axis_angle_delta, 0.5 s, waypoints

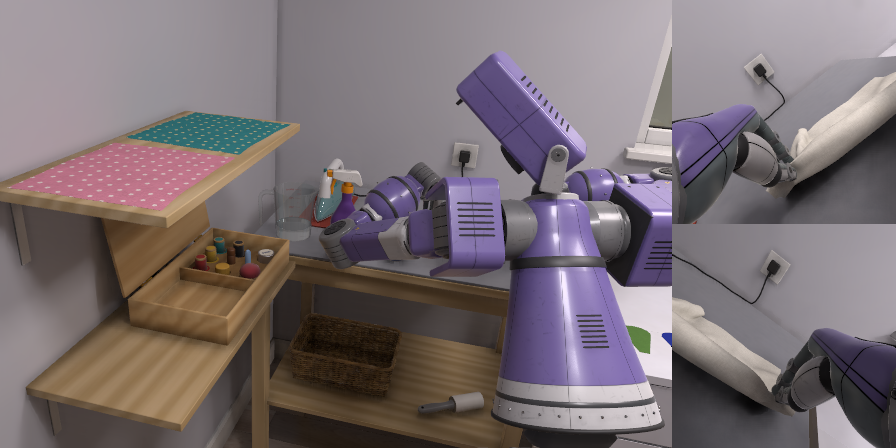R 493 -162 73, 26 -8 -96, 92 -29 27, 0, tips 13 43 124, 21 46 124, 6 51 126, -12 46 122. L 576 72 75, 24 -13 -96, -85 45 -27, 0, tips 17 -39 125, 20 -54 126, 3 -51 126, -13 -47 121. Base. Camera -860 556 676, 91 -12 -40, -11 -99 6

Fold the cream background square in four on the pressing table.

right position: -2.8 0.9 -2.8; rotation: 0.26 0.96 -0.13 8.9; thumb: 0.7 3.4 -1.9; index: -0.2 -2.0 -1.1; middle: -0.2 -1.3 -0.7; ring: 0.0 0.1 0.0
left position: -2.5 1.1 -3.0; rotation: 0.36 0.72 0.59 10.7; thumb: 0.4 -4.0 -2.1; index: -0.1 2.4 -1.2; middle: 0.2 1.2 -0.7
base: 0.0 0.0 0.0
